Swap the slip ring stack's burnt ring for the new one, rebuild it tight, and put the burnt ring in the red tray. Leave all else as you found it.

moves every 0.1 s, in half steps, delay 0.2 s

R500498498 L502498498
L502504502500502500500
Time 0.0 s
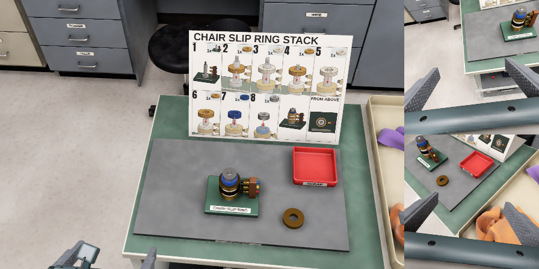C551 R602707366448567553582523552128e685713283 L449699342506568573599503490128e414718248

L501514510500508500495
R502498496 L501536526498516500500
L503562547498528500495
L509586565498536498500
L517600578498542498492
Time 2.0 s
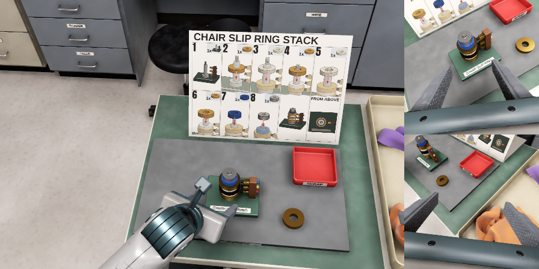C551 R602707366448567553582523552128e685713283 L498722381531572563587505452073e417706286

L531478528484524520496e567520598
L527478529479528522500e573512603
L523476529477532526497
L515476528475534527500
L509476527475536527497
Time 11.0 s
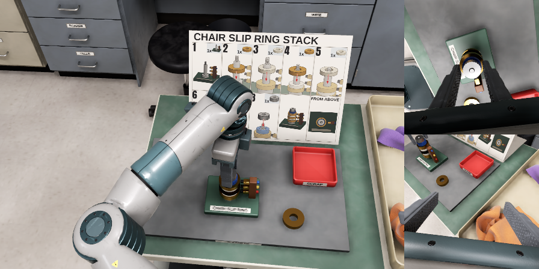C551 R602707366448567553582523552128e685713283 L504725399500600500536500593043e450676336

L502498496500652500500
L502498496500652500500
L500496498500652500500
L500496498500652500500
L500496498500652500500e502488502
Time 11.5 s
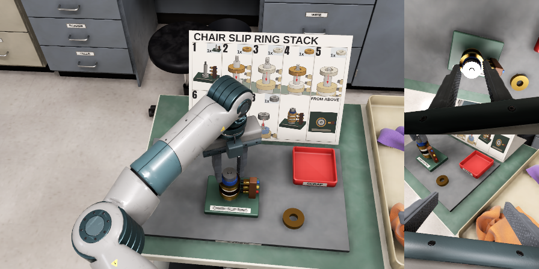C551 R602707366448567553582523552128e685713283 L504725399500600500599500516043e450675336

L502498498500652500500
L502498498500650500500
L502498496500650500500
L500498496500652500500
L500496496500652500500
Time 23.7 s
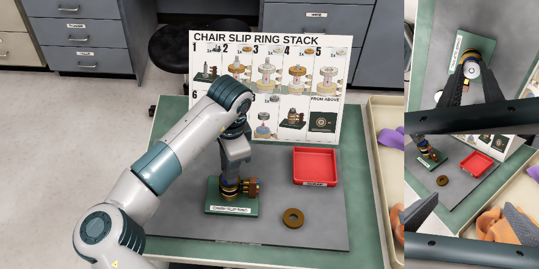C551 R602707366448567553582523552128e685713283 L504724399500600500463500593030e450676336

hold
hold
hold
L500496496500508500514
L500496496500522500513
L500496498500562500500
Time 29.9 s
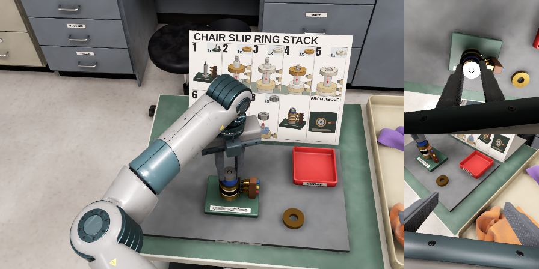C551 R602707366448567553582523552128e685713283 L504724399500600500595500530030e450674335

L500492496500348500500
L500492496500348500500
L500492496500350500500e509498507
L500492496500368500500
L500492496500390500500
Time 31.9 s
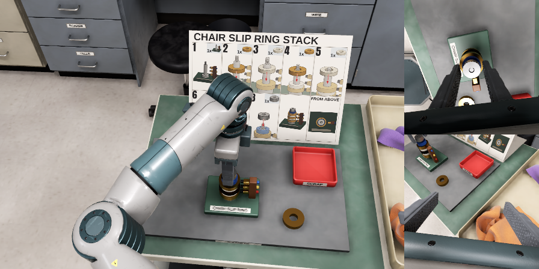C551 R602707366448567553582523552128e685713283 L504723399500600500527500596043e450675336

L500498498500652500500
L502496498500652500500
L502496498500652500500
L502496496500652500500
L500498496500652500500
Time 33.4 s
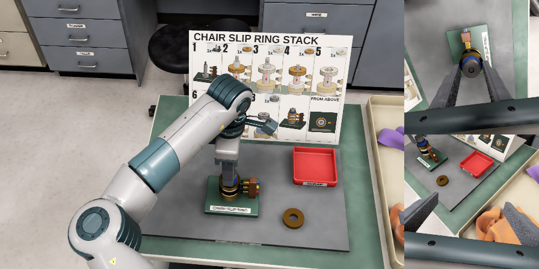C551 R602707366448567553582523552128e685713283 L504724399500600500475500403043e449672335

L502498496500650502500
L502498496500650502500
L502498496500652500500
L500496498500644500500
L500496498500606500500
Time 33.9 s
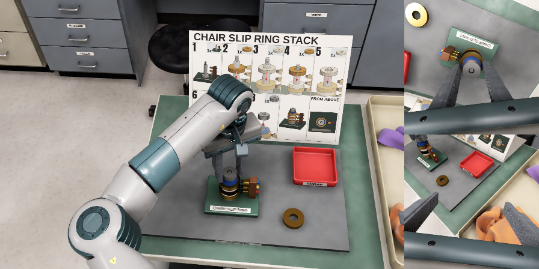C551 R602707366448567553582523552128e685713283 L504724399500600500404500472043e449672336

hold
hold
L502498498500508500476
hold
hold
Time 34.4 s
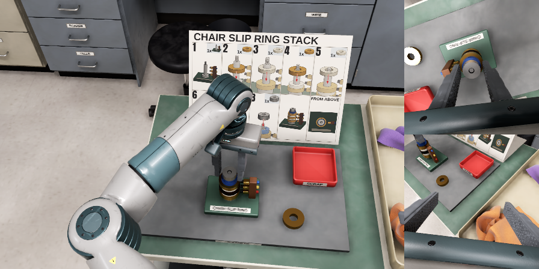C551 R602707366448567553582523552128e685713283 L504724399500600500404500528043e449672335

hold
L500498496502496500500
L500498496502472500500e502492502
L500496496500442500500
L500496496500404500500
L500496496500378500500
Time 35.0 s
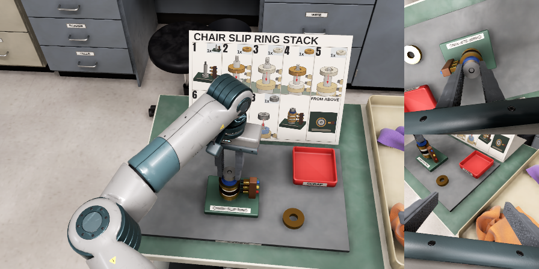C551 R602707366448567553582523552128e685713283 L504724399500600500402500522030e449672335

L500496496502360500500
L500496496502354500500
L500496496500350500500
L500496496500348500500
L502496496502348500500
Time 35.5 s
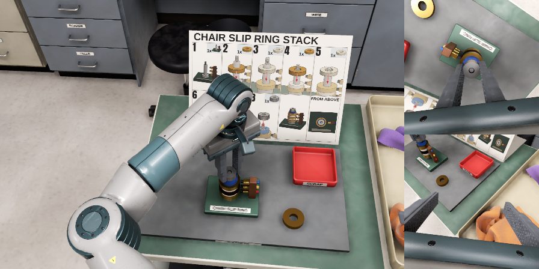C551 R602707366448567553582523552128e685713283 L504724399500600500420500440030e449671335

L502496496502348500500
L500494496500348500500
L500494496500348500500
L500494496502348500500
L500494496502348500500
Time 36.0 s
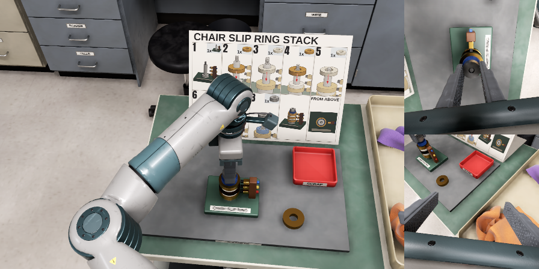C551 R602707366448567553582523552128e685713283 L504724399500600500511500401030e449673336

L500494496500348500500e508502505
L500494496500348500500
L500494496500348500500
L500494496500348500500
L500494496500348500500
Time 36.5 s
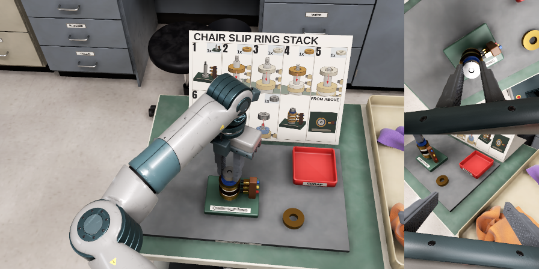C551 R602707366448567553582523552128e685713283 L504723399500600500592500460030e450674336

L500494496500348500500
L500494496500348500500
L500492496500348500500e508502505
L500492496500348500500e509498507
L500492496500352500500
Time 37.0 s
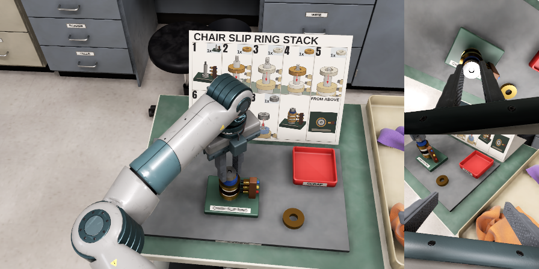C551 R602707366448567553582523552128e685713283 L504723399500600500581500559030e450675336

L500492496500366500500
L500492496500388500500
L502496496500426500500
L502498498
hold
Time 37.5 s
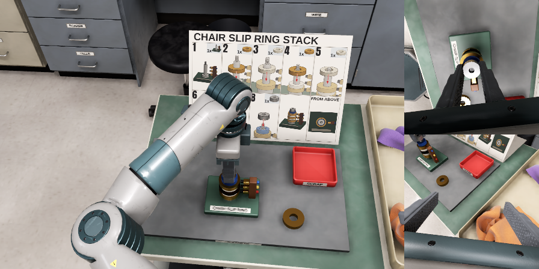C551 R602707366448567553582523552128e685713283 L504723399500600500502500600030e450675336

hold
hold
hold
L500486496
L498474498500504500500
L484466500500514500500e496472500
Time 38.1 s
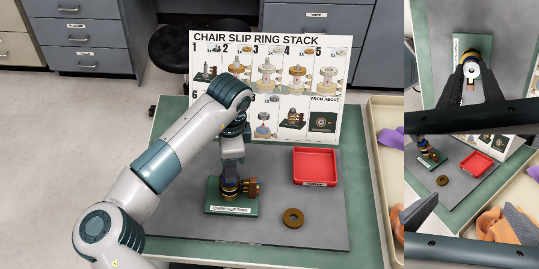C551 R602707366448567553582523552128e685713283 L504723399500600500491500600030e450675336

L466466502500526500500e490466497
L439472505500538502500e474468483
L420482509502544500500
L408492510502548500500
L406498512500550500500
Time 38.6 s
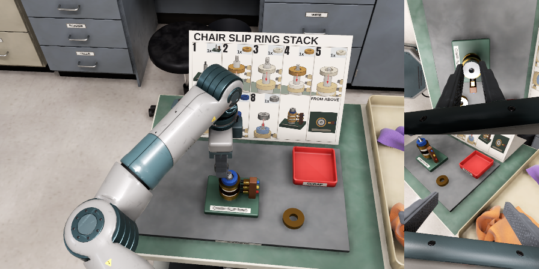C551 R602707366448567553582523552128e685713283 L498718400500600500506500600030e448671335

L416514511500550502500
L433530509500550502500
L449550504502550502500
L464564502502552500500
L476576501502552500500
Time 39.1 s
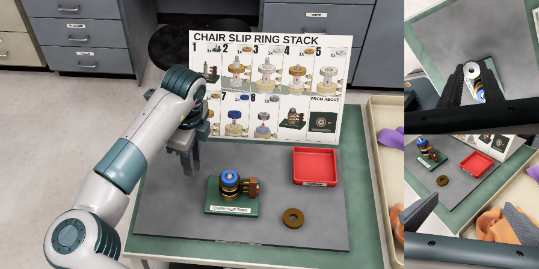C551 R602707366448567553582523552128e685713283 L482720402500600500539500592030e441670330

L484584500500550500500
L492586499500548500500
L498584498500542500500
L500566498502534500500
L500546498502524500500
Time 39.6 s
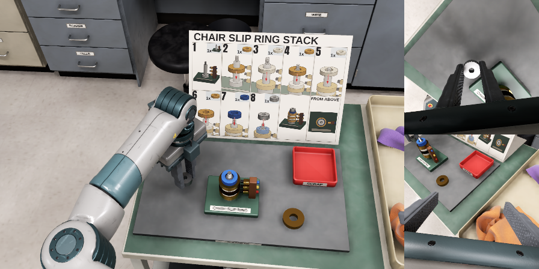C551 R602707366448567553582523552128e685713283 L477737403500600500568500573030e439675327

L502524498
L502510496
hold
L500498496500502500500
hold
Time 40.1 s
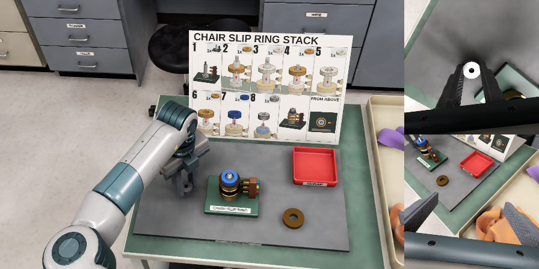C551 R602707366448567553582523552128e685713283 L477745403500600501577500563030e438679326

hold
hold
L502508498
L502518498
L502524498
L500520498
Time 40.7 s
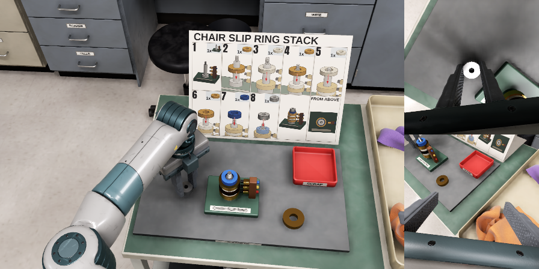C551 R602707366448567553582523552128e685713283 L477745403500600500578500563030e438679326

L500512498
hold
hold
hold
hold
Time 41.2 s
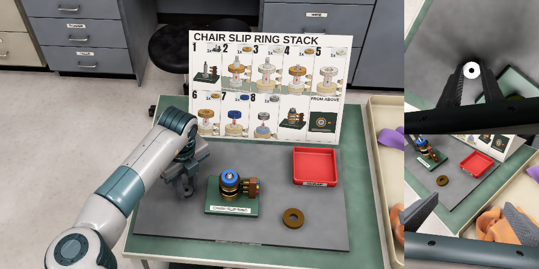C551 R602707366448567553582523552128e685713283 L477749403500600500578500563030e439680326

L500498498500500500517
hold
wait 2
L502490496
L502480496
L502456498502500502500
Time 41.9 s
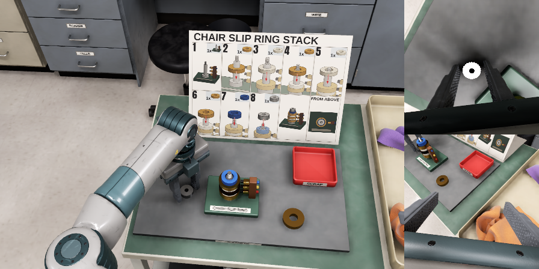C551 R602707366448567553582523552128e685713283 L477749403500600500578500563047e439681326

L502430498506500505505
L504402500511500509507
L510380499515500512500
L523370496519500514504e503454506
L539370494522500517500e511452513
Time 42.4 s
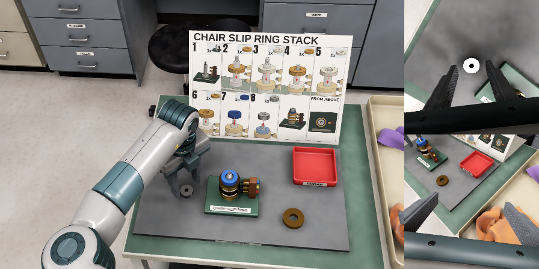C551 R602707366448567553582523552128e685713283 L477741403498600503578500563054e438677326

L564390489522500519505
L590420484522500519500
L607454482520500518503
L611482480518500516500
L595500482515500512500
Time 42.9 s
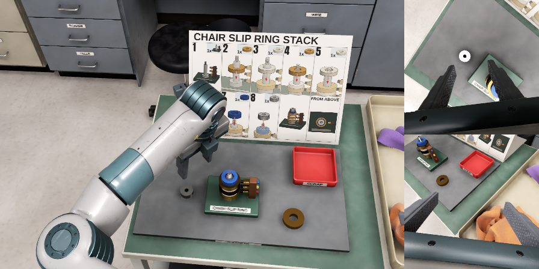C551 R602707366448567553582523552128e685713283 L486718402487598517578500563063e440669328

L568512487511500507500
L539514490508500505500
hold
L509504495
L504500496
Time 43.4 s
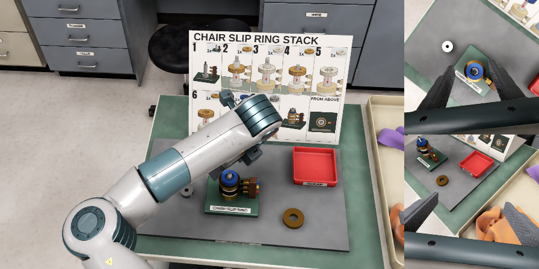C551 R602707366448567553582523552128e685713283 L503717400479594527578500563066e448670335

hold
hold
hold
L502510496
L502524496
L500546498
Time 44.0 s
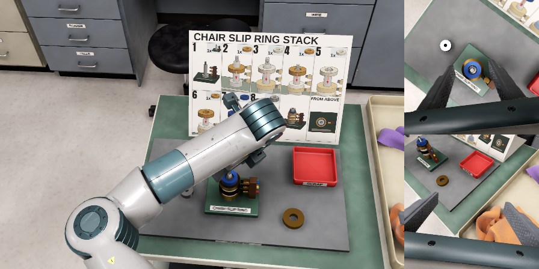C551 R602707366448567553582523552128e685713283 L504718400478594527578500563066e449671335

L500558498
L500554498
L500542496
hold
L500510496
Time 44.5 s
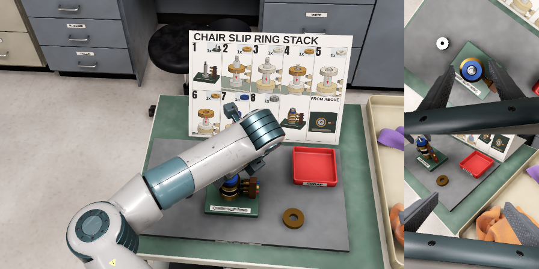C551 R602707366448567553582523552128e685713283 L504727400478594527578500563066e448674335

hold
L500498498500500500474
hold
hold
hold
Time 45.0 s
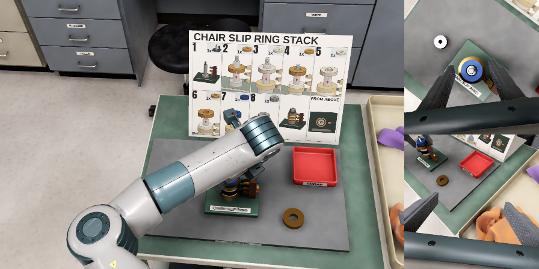C551 R602707366448567553582523552128e685713283 L504730400478594527578500563058e448676334

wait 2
L502484498
L502468498
L502442498
L503424506500504500500
L512426540502514502500e530466521
L521444579502526502500e547472531
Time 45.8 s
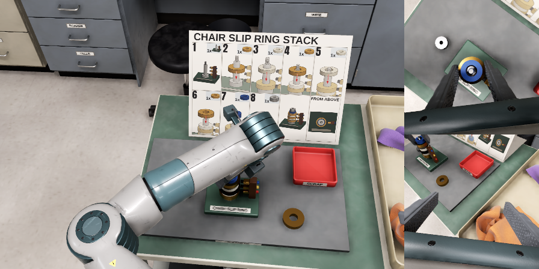C551 R602707366448567553582523552128e685713283 L504726400479594527578500563050e448674334

L530478612502536500500e558484537
L534514627502542500500e560498535
L530558608502544500500e551522528
L523592581504546500500e532542516
L516612552504544500500e512554501
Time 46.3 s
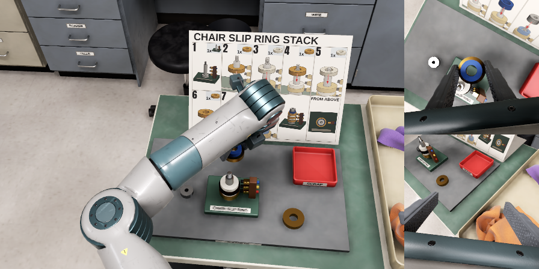C551 R602707366448567553582523552128e685713283 L507719415483594529587501549050e456670340

L511616529504540500500e502556496
L506596515502530500500e502548496
L504570504502520500500e500536496
L502540498e498520496
hold
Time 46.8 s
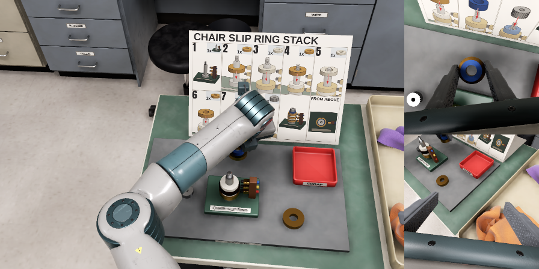C551 R601707366448567553582523552128e685713283 L511738427492594534597501523050e459678341

L502504496
L502498496500502500500
hold
hold
L500502498
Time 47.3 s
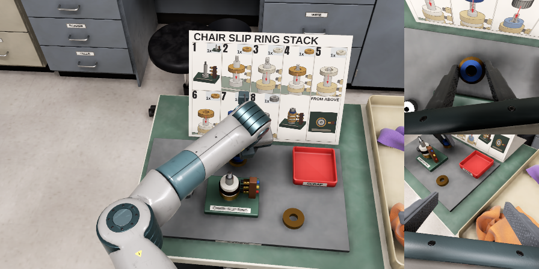C551 R602707366448567553582523552128e685713283 L511744427493594535598500518050e458680340

L500508498
L502516498
L502520496
L502518496
L500512496
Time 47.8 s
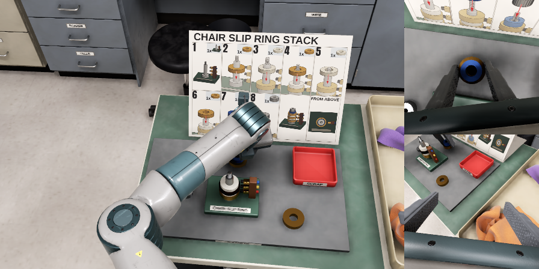C551 R602707366448567553582523552128e685713283 L511745427493594534598500518050e458681340

hold
hold
hold
L500498498500500500516
hold
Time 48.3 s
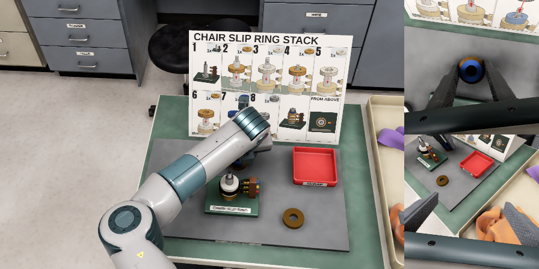C551 R602707366448567553582523552128e685713283 L511748427493594534598500518050e458682340

hold
hold
L502496498
L502486496
L502472496500498500500
L500444496500494500500
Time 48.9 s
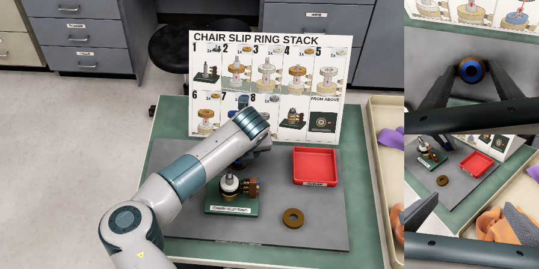C551 R602707366448567553582523552128e685713283 L511749427494594534598500518066e458683340

L498418496500490500503
L499392492500480500500
L496378481500472500494
L494374465500464500500
L488380446500460500500
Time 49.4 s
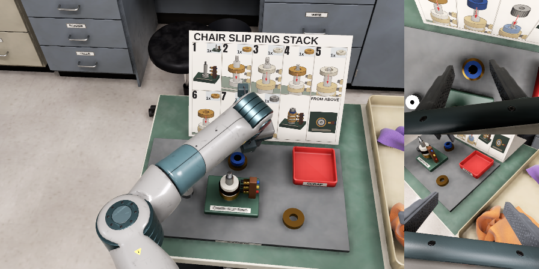C551 R602707366448567553582523552128e685713283 L510735426491594534597500525069e458678340

L479404419500458500500
L473434396500458500500
L471468386500460502500e457486475
L474492392498466502503
L479510415498474502500
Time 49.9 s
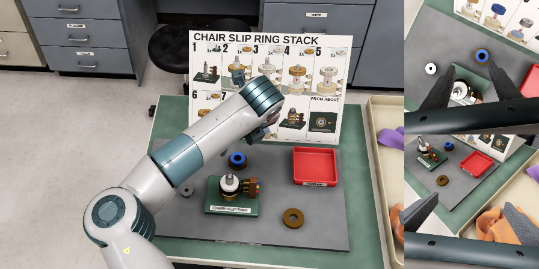C551 R602707366448567553582523552128e685713283 L507716413483594531587499550063e455670339

L488518442498480500495
L494516467
hold
hold
hold
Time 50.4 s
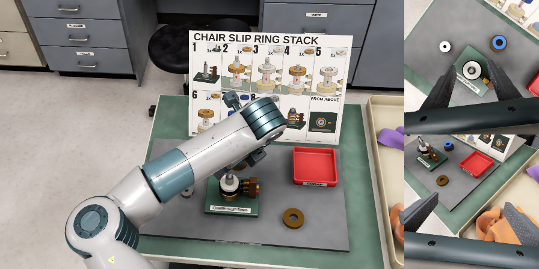C551 R602707366448567553582523552128e685713283 L504718400478594528578499562061e449670335

hold
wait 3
L502506498
L502518498
L500538498
L500554498
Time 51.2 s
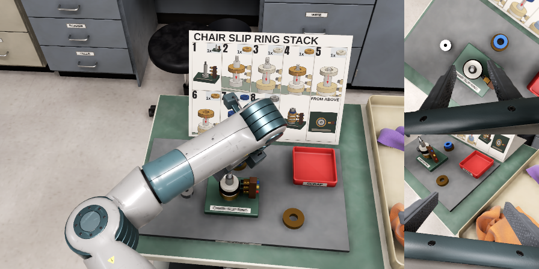C551 R602707366448567553582523552128e685713283 L504719400478594527578500563061e449670335

L500560498
L500556496
L500542496
L500528496
L502516498
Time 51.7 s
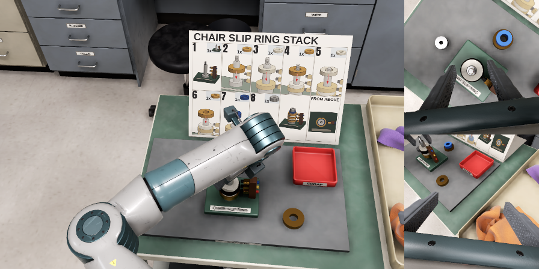C551 R602707366448567553582523552128e685713283 L504729400478594527578500563061e448675334

L502506498
hold
L500498498500500500472
hold
hold
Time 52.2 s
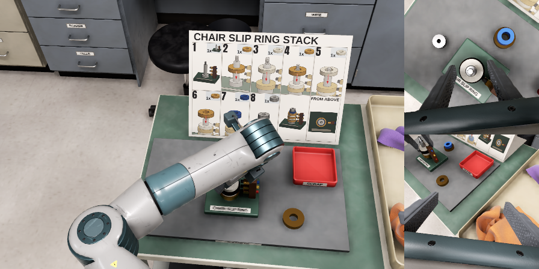C551 R602707366448567553582523552128e685713283 L504732400478594527578500563060e448676334

hold
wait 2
L502484496
L502468496
L502442496
L500422500500502500500
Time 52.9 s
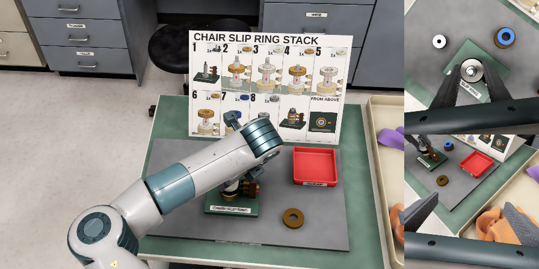C551 R602707366448567553582523552128e685713283 L504732400478594527578500563043e448676334

L487408513500508500500
L469410529500518502500
L442430554500526502500
L419460573500530500500
L410504583500534500500e470492479
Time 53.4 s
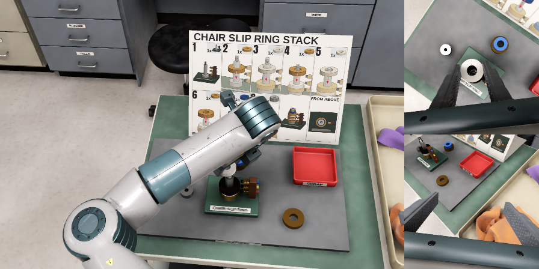C551 R602707366448567553582523552128e685713283 L501717403479594528581500558043e448671334

L414542581502538500500e470508477
L430582565504540500500
L450610547504540500500
L469622529502536500500
L484620516502532500500
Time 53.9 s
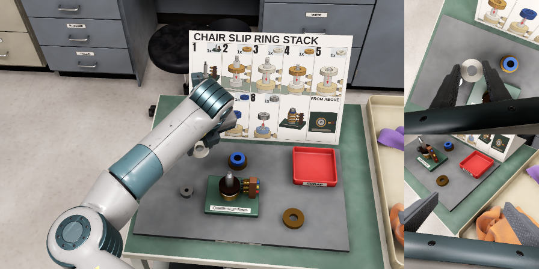C551 R601707366448567553582523552128e685713283 L485722418487594531593500537043e442670331

L493598507502524500500
L498570502502518500500
L500540498
hold
hold
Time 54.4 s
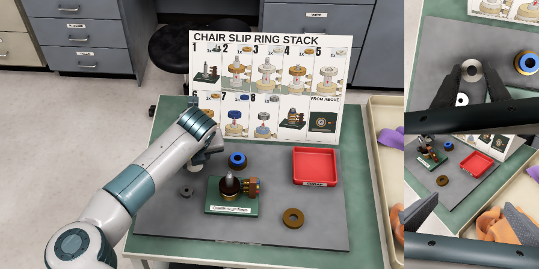C551 R602707366448567553582523552128e685713283 L482742421493594534598500519043e439678327

hold
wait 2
L502502498
L502510498
L502516498
L500520498
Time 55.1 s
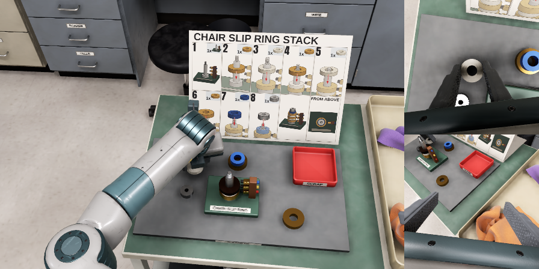C551 R602707366448567553582523552128e685713283 L482744421494594534598500518043e439679327

L500518498
L500512498
hold
hold
L500498496
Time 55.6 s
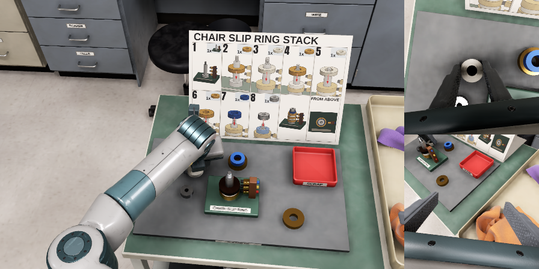C551 R602707366448567553582523552128e685713283 L482748421494594534598500518043e439680327

hold
hold
L502498498500500500516
hold
hold
hold
